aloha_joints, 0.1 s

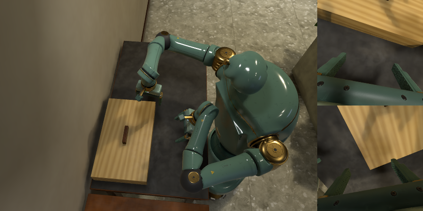R joints 104 41 -74 109 143 -132 56, 490 -178 965, 1 0 -100, 87 -49 1, 97. L joints 102 9 -88 135 106 -131 155, 387 -15 914, 53 -13 -84, -24 -97 0, 110. Torso joints 211. Base. Camera 588 438 1958, -12 -50 -86, -97 23 0
[1.774, 0.159, -1.539, 2.353, 1.842, -2.290, 2.706, 1.00, 1.817, 0.724, -1.293, 1.911, 2.499, -2.303, 0.981, 0.88, 0.211, 0.000, 0.000, 0.000]

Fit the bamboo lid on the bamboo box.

[1.783, 0.157, -1.536, 2.353, 1.851, -2.290, 2.710, 1.00, 1.834, 0.851, -1.284, 2.056, 2.571, -2.309, 1.045, 0.94, 0.209, 0.000, 0.000, 0.000]
